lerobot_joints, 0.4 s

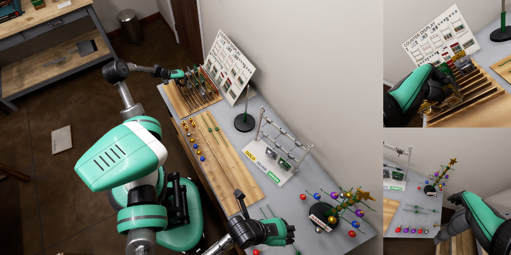R joints -2 128 36 95 114 -72 27, 506 -309 433, 0 0 -100, 100 0 0, 96, tips 15 -12 123, 21 106 124, 4 106 125, -13 107 122, -28 104 102. L joints 26 139 -79 108 49 28 73, 276 632 133, 20 -6 -98, -94 -31 -18, 0, tips 15 -39 124, 24 -50 126, 6 -51 125, -10 -41 57, -22 -41 52. Torso joints 224. Base. Camera 354 -392 1301, -5 51 -86, 98 -12 -13
{"right_j1.pos": -1.9, "right_j2.pos": 127.7, "right_j3.pos": 36.0, "right_j4.pos": 94.8, "right_j5.pos": 114.1, "right_j6.pos": -71.5, "right_j7.pos": 26.6, "right_grip.pos": 100, "right_thumb_x.pos": 14.9, "right_thumb_y.pos": -12.0, "right_thumb_z.pos": 123.1, "right_index_x.pos": 21.1, "right_index_y.pos": 105.6, "right_index_z.pos": 124.2, "right_middle_x.pos": 3.9, "right_middle_y.pos": 106.3, "right_middle_z.pos": 125.3, "right_ring_x.pos": -12.5, "right_ring_y.pos": 106.7, "right_ring_z.pos": 121.6, "right_little_x.pos": -28.2, "right_little_y.pos": 104.4, "right_little_z.pos": 102.2, "left_j1.pos": 25.9, "left_j2.pos": 139.2, "left_j3.pos": -79.0, "left_j4.pos": 107.8, "left_j5.pos": 49.2, "left_j6.pos": 28.0, "left_j7.pos": 73.0, "left_grip.pos": 0, "left_thumb_x.pos": 14.9, "left_thumb_y.pos": -39.1, "left_thumb_z.pos": 123.7, "left_index_x.pos": 24.3, "left_index_y.pos": -50.4, "left_index_z.pos": 125.6, "left_middle_x.pos": 5.7, "left_middle_y.pos": -50.6, "left_middle_z.pos": 125.2, "left_ring_x.pos": -10.1, "left_ring_y.pos": -40.5, "left_ring_z.pos": 57.4, "left_little_x.pos": -21.5, "left_little_y.pos": -40.8, "left_little_z.pos": 51.8, "t1.pos": 223.7, "forward.pos": 0.0, "left.pos": 0.0, "turn_left.pos": 0.0}

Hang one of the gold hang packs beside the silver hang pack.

{"right_j1.pos": -2.0, "right_j2.pos": 127.7, "right_j3.pos": 36.0, "right_j4.pos": 94.9, "right_j5.pos": 114.1, "right_j6.pos": -71.5, "right_j7.pos": 26.7, "right_grip.pos": 100, "right_thumb_x.pos": 14.9, "right_thumb_y.pos": -12.0, "right_thumb_z.pos": 123.1, "right_index_x.pos": 21.1, "right_index_y.pos": 105.6, "right_index_z.pos": 124.3, "right_middle_x.pos": 3.9, "right_middle_y.pos": 106.3, "right_middle_z.pos": 125.3, "right_ring_x.pos": -12.6, "right_ring_y.pos": 106.7, "right_ring_z.pos": 121.6, "right_little_x.pos": -28.2, "right_little_y.pos": 104.3, "right_little_z.pos": 102.2, "left_j1.pos": 23.4, "left_j2.pos": 146.2, "left_j3.pos": -75.9, "left_j4.pos": 110.1, "left_j5.pos": 46.9, "left_j6.pos": 30.6, "left_j7.pos": 79.9, "left_grip.pos": 0, "left_thumb_x.pos": 16.1, "left_thumb_y.pos": -52.0, "left_thumb_z.pos": 119.2, "left_index_x.pos": 21.6, "left_index_y.pos": -43.2, "left_index_z.pos": 122.9, "left_middle_x.pos": 5.3, "left_middle_y.pos": -44.8, "left_middle_z.pos": 122.2, "left_ring_x.pos": -10.1, "left_ring_y.pos": -41.2, "left_ring_z.pos": 56.7, "left_little_x.pos": -21.0, "left_little_y.pos": -40.6, "left_little_z.pos": 51.9, "t1.pos": 224.1, "forward.pos": 0.0, "left.pos": 0.1, "turn_left.pos": 0.0}
